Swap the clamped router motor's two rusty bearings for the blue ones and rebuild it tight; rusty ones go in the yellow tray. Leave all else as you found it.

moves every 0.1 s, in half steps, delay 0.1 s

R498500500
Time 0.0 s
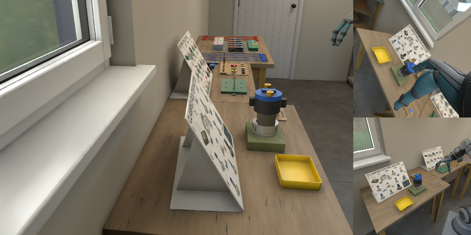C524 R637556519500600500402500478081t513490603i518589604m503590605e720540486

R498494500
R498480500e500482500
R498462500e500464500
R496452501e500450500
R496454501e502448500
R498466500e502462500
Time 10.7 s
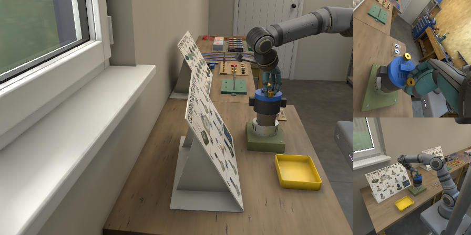C524 R573596510500600500573500568018t513523604i518553605m503554605e632539506

R499498498500366500500
R499498498500358500500t500514496i500491497m501495498
R502498499500356500500t500516495i500489496
R502500499500356500500
R502500499500356500500t500517495
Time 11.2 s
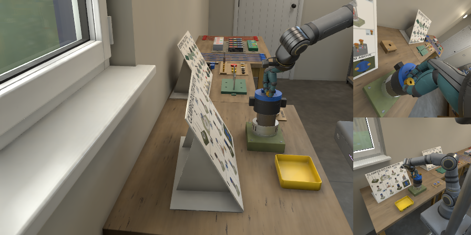C524 R573595509500600499478501598017t514523604i518553605m503553605e652529503

R503500500500362500500t500518494m500495497
R501498502501374502500m500494497
R501498502500384503500t500517494i499488495
R501498504500392503500
R501498504498396501500
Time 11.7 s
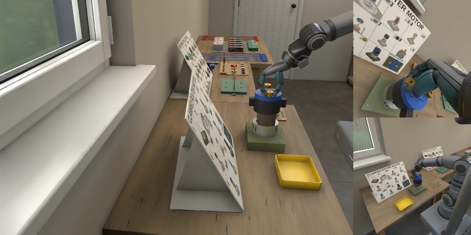C524 R573596509501600500407501536017t514525604i518554605m503555605e673527499

R499498506498398501500
R499498506498394501500t499515495i499487496
R499498506498390501500
R498498504498380501500
R498498504497370500500
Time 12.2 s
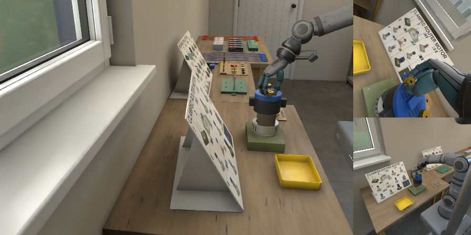C524 R574596509501600501409501459017t514525604i518554605m503555605e671527505

R498498504497362500500
R498498504497358500500
R498498504497356500500
R496498505497354500500
R496498505499356498500
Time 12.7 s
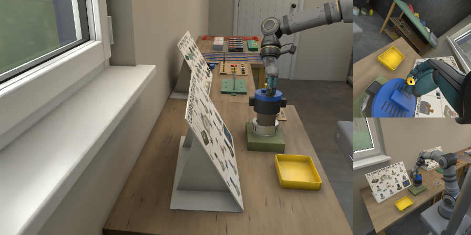C524 R574595509500600501488501401017t514524604i518554605m503555605e647531506

R498498504499356498500
R497498502499386498500
R497498502498432497500
hold
hold
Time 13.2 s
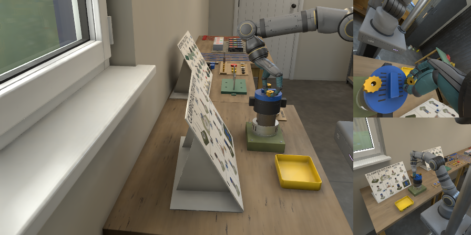C524 R574595510499600500565500424017t514525604i518554605m503555605e630540507

hold
hold
R498498501502504499500t499507498i499494498m500497499
R498498501502516499500t500499500i500501500m500501500
R500498500500554500500
R500498500500596500500t500499500i500501500m500501500
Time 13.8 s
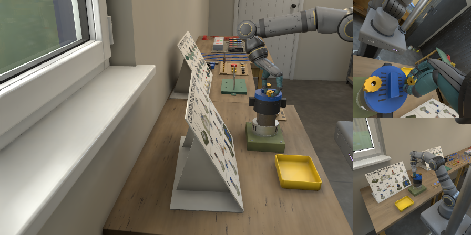C524 R574595510500600500562500421020t513523604i518555605m503556605e629541507

R500498500500626500500t500498500i500501500m500502500
R500498500499638498500t500497500i500502500m500503500
R500498500497642500500i500502500
R500498500498642501500
R500498500500642500500i500502500
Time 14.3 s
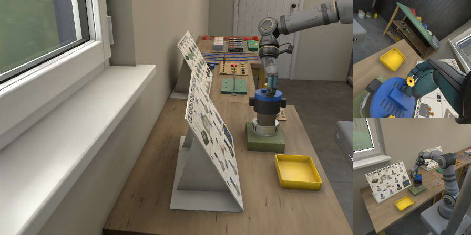C524 R574595509500600501472501404026t513520604i518558605m503559605e645531506

R500500500500640500500t500499500m500501500
R497500500498632501500
R497498500500622503500i499501500
R496498501500614503500t500499500
R496496501500610503500
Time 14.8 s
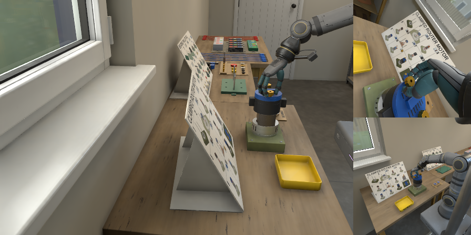C524 R574596509501600500404501471028t513519604i518560605m503560605e670527505

R494498499500608503500
R496498501501608502500t500499501
R494500502501610502500
R495498504500618500500
R495498504501628502500
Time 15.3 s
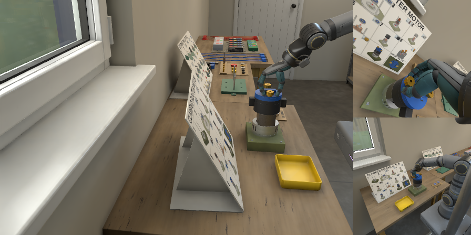C524 R574596509501600500413501549030t513518605i517560605m503560605e673527499

R495498504501636502500
R496498505502640503500
R496500505501642502500
R499500506500644500500
R501502504502644499500m500502501
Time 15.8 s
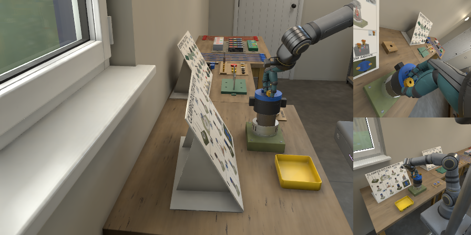C524 R573595509500600499485501599029t513518605i517560605m503559605e653529503

R502502503500642497500
R501502502500624497500
R501502502502580499500
R501500502502538499500
hold
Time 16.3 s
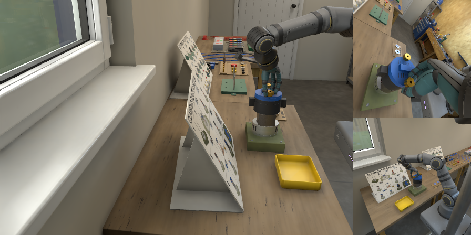C524 R573595510500600500574500567030t513518605i517560605m503561605e632539506

hold
hold
R500500503498498501500t500506500i500495500m500495500
R501500502498496501500
R501500502500494500500t500506500i500495500m500494500
R500500500500494500500t500501500i500495500m500494500
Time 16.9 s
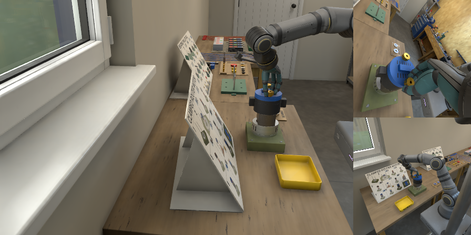C524 R573595510500600500575500566022t513522605i517556605m503557606e631539506

R498500501500492500500i500495500m500494500
R498500501500482500500t500505498i500498499m500498499
R498500501500446500500t500514496i500494498m501497498
R499500498500404500500t501521493i500489496m501494497
R500498500500374500500t501522493i499487496m501492497
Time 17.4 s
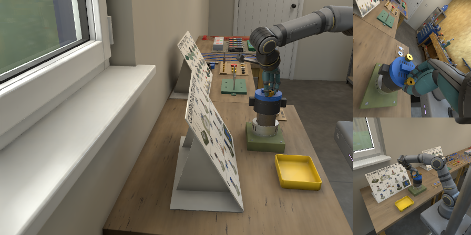C524 R573595510500600500560500580018t514524604i518554605m503555606e633538505

R500498500500362500500t501520493
R501498502500360500500t501518494i499488496
R503498500500360500500t501520493
R503500500500360500500t500519494m500493497
R503500500500362500500t499520493i500487495
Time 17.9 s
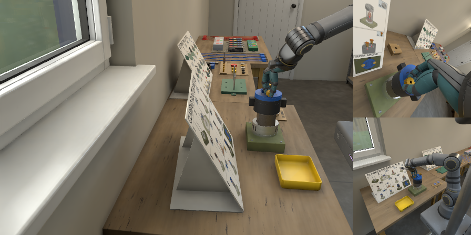C524 R573595509500600500463501593017t515524604i517554605m504554606e657528502

R501498502501370502500
R501498502500380503500
R501498502500390503500
R501498504498394501500
R501498504498396501500
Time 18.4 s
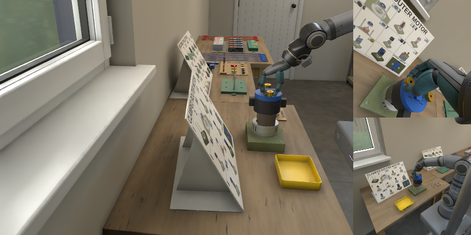C524 R573595509501600500403500525017t514525604i518554605m503555606e674527499

R501498504498392501500
R501498504498386501500
R498498504497378500500
R498498504497368500500t499518494m501491496
R498498504498362501500
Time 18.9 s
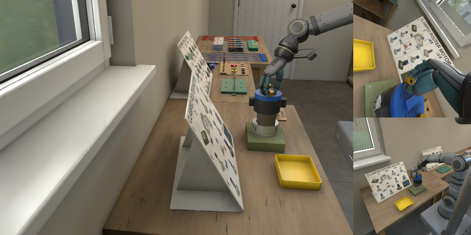C524 R574595509501600501417501445017t514525604i518554605m503555606e668527505

R498498504498358501500
R498498504497358500500
R498498504496358498500
R498498504498358497500
R498498504499358498500
